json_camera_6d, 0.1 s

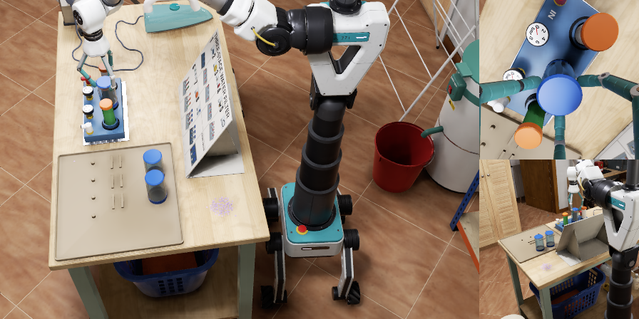R -453 -257 2001, -1 62 78, 98 -15 13, 53, tips 0 -33 198, 29 16 199, -28 17 199. Base. Camera 2414, 1 -62 -78
{"arm": {"position": [-0.453, -0.257, 2.001], "rotation": [-0.197, -0.767, 0.611, 0.980, -0.150, 0.127], "gripper": 0.053, "thumb": [0.000, -0.033, 0.198], "index": [0.029, 0.016, 0.199], "middle": [-0.028, 0.017, 0.199]}, "base": [0.000, 0.000, 0.000]}

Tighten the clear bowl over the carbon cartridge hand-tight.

{"arm": {"position": [-0.453, -0.258, 2.001], "rotation": [0.376, -0.721, 0.582, 0.927, 0.297, -0.230], "gripper": 0.038, "thumb": [0.000, -0.017, 0.195], "index": [0.008, 0.005, 0.193], "middle": [-0.007, 0.005, 0.194]}, "base": [0.000, 0.000, 0.000]}
